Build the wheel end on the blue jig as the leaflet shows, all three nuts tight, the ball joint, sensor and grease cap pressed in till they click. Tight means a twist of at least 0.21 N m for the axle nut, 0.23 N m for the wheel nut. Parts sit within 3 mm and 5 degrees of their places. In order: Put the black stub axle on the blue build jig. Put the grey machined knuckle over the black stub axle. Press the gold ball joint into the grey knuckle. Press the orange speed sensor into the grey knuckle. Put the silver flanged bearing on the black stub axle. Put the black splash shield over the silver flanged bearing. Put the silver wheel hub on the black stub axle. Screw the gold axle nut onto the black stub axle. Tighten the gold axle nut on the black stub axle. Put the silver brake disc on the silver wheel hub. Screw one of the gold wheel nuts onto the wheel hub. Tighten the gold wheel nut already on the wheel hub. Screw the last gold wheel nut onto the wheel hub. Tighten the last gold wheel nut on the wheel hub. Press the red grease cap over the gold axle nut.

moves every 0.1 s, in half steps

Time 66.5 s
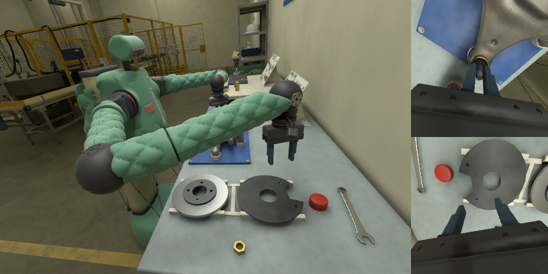C527 R551595381500600499401500486060e432556342 L511609532500600500403500475015e518566657

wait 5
L498496504
hold
hold
hold
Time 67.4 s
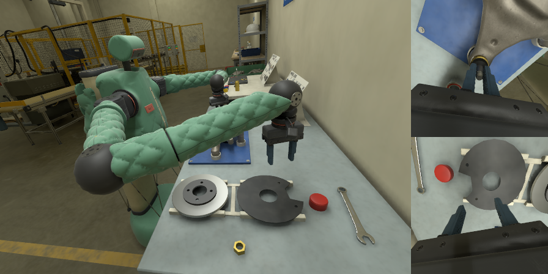C527 R551595381500600499401500486060e431556342 L511609532500600500403500475015e517566657

L498498504500500500525
hold
hold
hold
L497498501
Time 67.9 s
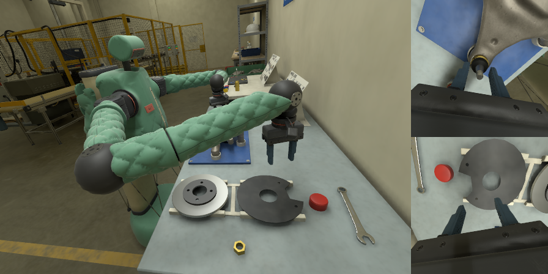C527 R551595381500600499401500486060e432556342 L511609533500600500403500475040e517566658

hold
hold
L499498502
hold
hold
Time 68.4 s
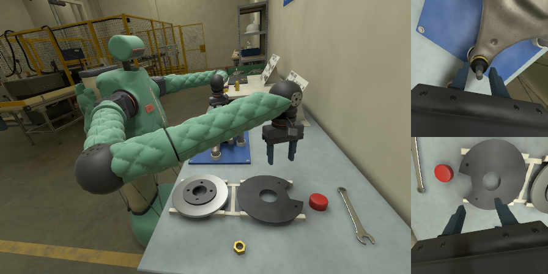C527 R551595381500600499401500486060e432556342 L511609533500600500403500475040e517566657

L499476502
L499454502
L502440501
L507438503
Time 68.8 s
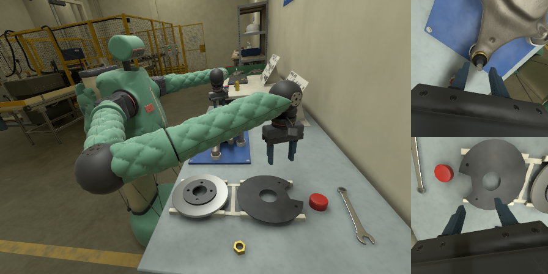C527 R551595381500600499401500486060e431556342 L511599532500600500403500475040e518562657

L520452514
L534472525
L548490534
L559502539
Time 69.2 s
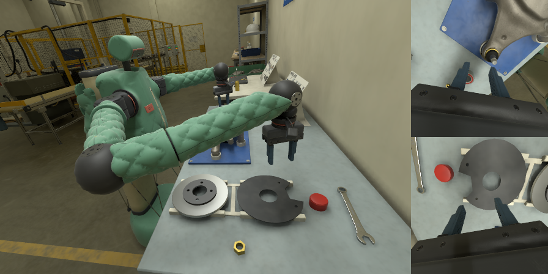C527 R551595381500600499401500486060e432556342 L520595538500600500403500475040e515560661

L560506542
L560506542e480506528
L559506539
L561504538
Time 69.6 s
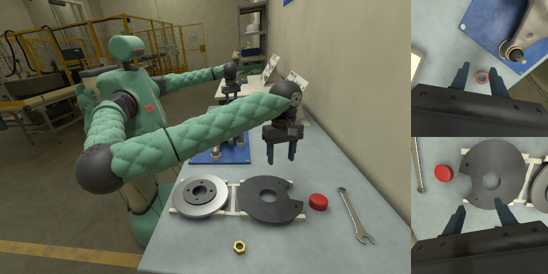C527 R551595381500600499401500487060e431557342 L533596546500600500403500475040e510561668

L564506542
L563508544
L563508544
L562506541e491502509
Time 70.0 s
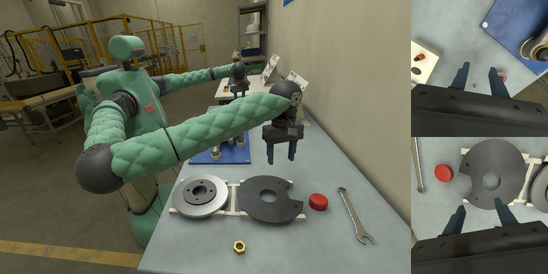C527 R551595381500600499401500486060e431557342 L548598555499600500403499475040e506562673

Re513502506 L562504541
L562504541e496502505
Re514514507 L564508542
L563500539e499498502
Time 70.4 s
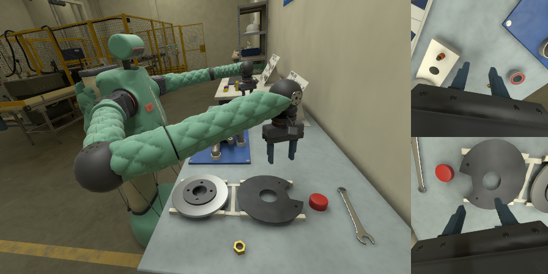C527 R551595382500600499401500486060e431555342 L562600564500600500403500475040e504562675

Re514514507 L561510540500500500500
L563500539e504498495
L561510540
L562502537
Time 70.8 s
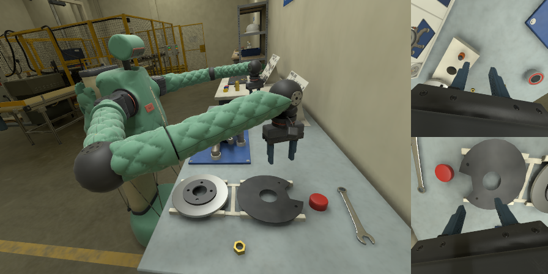C527 R551595382500600499401500486060e431555342 L576601573499600500403499475040e504562676

L556514536
L551518533
L531536524
L514550511
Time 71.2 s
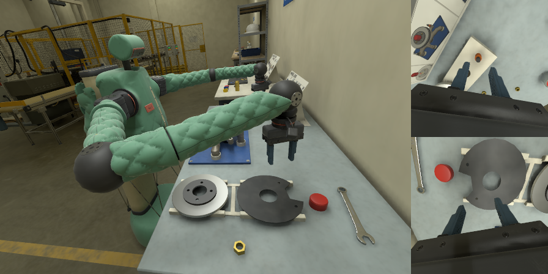C527 R551595382500600499401500486060e431555342 L585608579499600500403499475040e504565675

L503546504
L498530499
L498514499
L498502499
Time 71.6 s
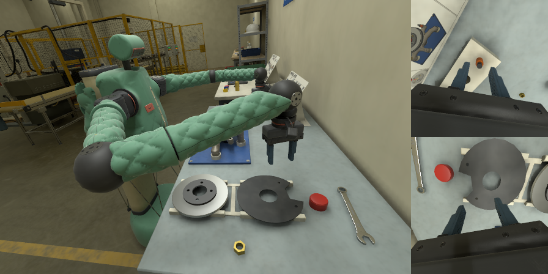C527 R551595382500600499401500486060e431555342 L586614579500600500403500475040e504568675

hold
hold
L497508501e509500491
L496518500
L496526498
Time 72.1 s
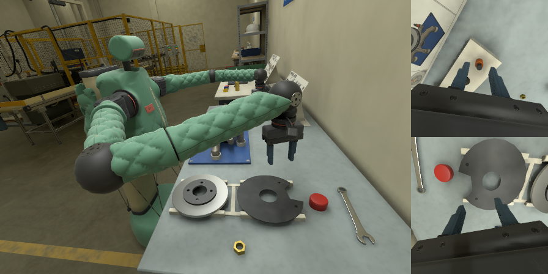C527 R551595382500600499401500486060e431556342 L585617578500600500403500475040e503568676

L498532499
L497528501
L499518502
L499508502
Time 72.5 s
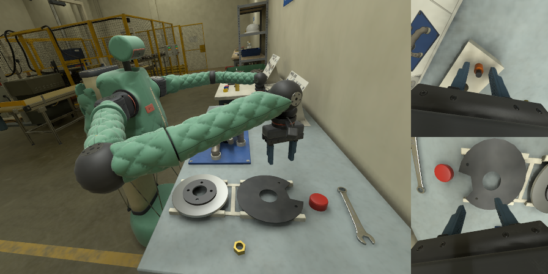C527 R551595382500600499401500486060e431556342 L585622578500600500403500475040e503570675

hold
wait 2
L497496501500500500460
hold
hold
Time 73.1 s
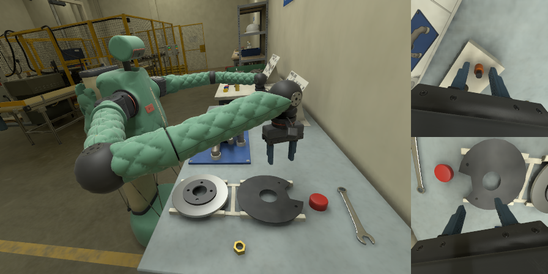C527 R551595382500600499401500486060e431556342 L585623578500600500403500475032e503570676

hold
hold
hold
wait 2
L498476499
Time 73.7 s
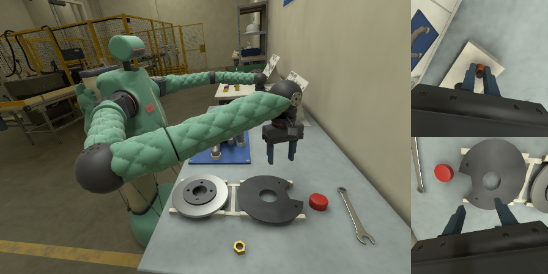C527 R551595382500600499401500486060e431556342 L585623578500600500403500475016e503570676

L500452500
L500430500
L498418499
L494418490e518472482
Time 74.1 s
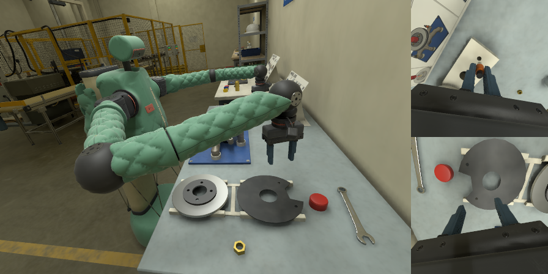C527 R551595382500600499401500486060e431556342 L585608578500600500403500475016e504566675

L486430478
L474452457
L465470439
L459478429
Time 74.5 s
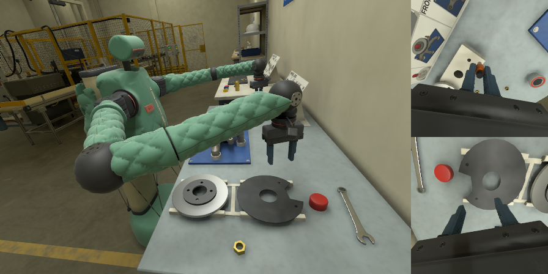C527 R551595382500600499401500486060e431556342 L580599567500600500403500475016e508562671

L457482428e532496462
Re515508505 L457484428
L458484426
Re513496504 L459482427498500499500e535506450
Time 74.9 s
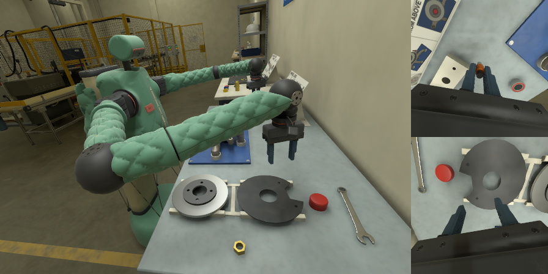C527 R551595381500600499401500486060e431556342 L571595551500600500403500475016e513559664

L457490428
L459484429
L454482429
L452482428
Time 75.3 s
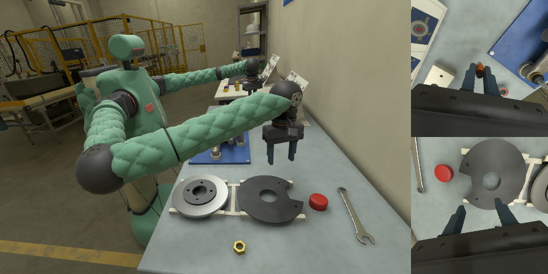C527 R551595381500600499401500486060e431556342 L562593535500600500403500474016e519560654

L453482427e534492439
L454484429
L456488430
L457494428
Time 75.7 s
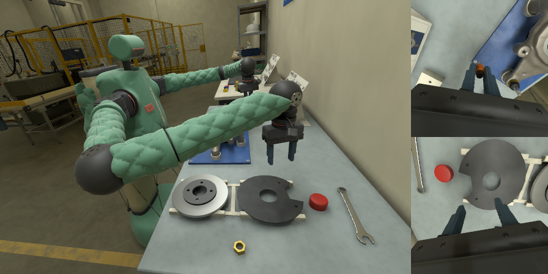C527 R551595381500600499401500486060e431557342 L553590519500600500403500475016e526558642

L456496426
L457496424e529498425
L457494424
L456494426
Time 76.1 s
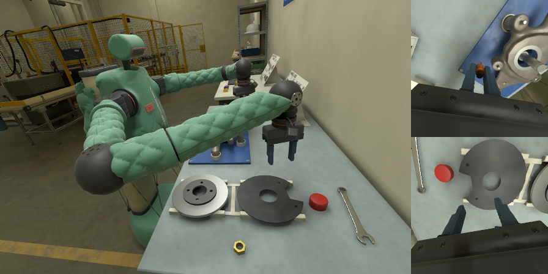C527 R551595381500600499401500486060e431556342 L544590502500600500403500475016e532557628

L455498427
L454498425
Re513504506 L455498423e518498416
L457498424
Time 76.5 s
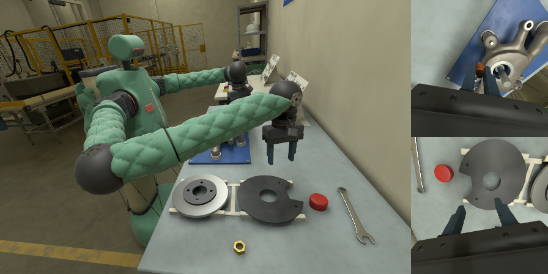C527 R551595381500600499401500486060e431556342 L534590485500600500403500475016e536556612

L456496426
L457496428
L455498427
L456498426
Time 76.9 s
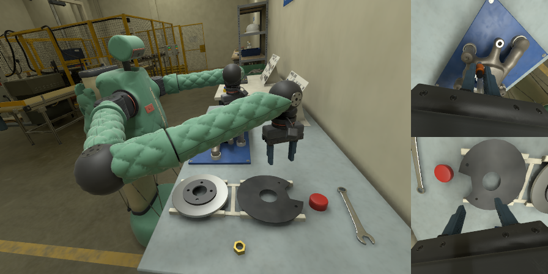C527 R551595381500600499401500486060e432556342 L525590469500600500403500475016e538556594

L458500426e502498417
L464512441
L473526458
L487532481
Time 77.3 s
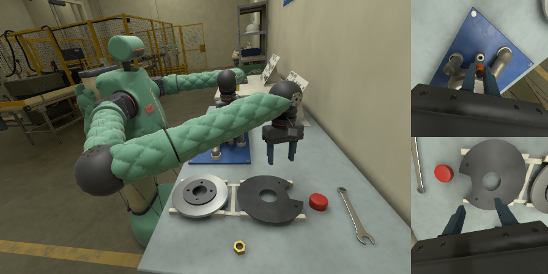C527 R551595381500600499401500486060e432556342 L518594456500600500403500475016e539556580

L496530498
L500518504
hold
L497496501
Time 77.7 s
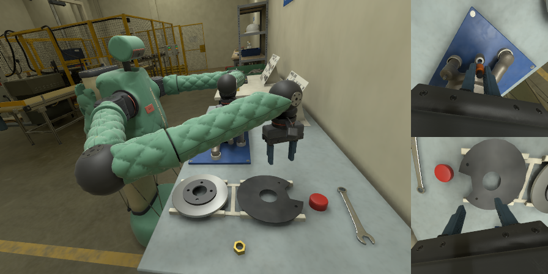C527 R551595381500600499401500486060e432556342 L519598456500600500403500475016e539559580

hold
hold
L498500504
L496506505
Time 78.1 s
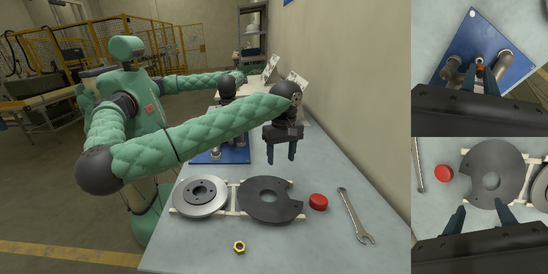C527 R551595381500600499401500486060e432556342 L518599456500600500403500475016e539559580

L493508505
L494508504
L496506503
L498506504
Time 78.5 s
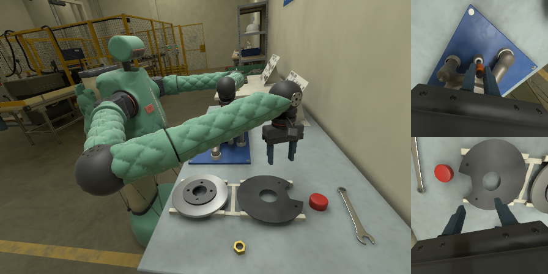C527 R551595381500600499401500486060e432556342 L518601457500600500403500475016e539560580

L498506504
L499508502
L497506501
L497506501
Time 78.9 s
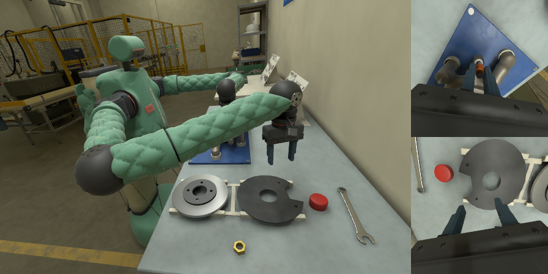C527 R551595381500600499401500486060e432556342 L518603457500600500403500475016e539562580

L498506504
L498506504
L497496501
hold
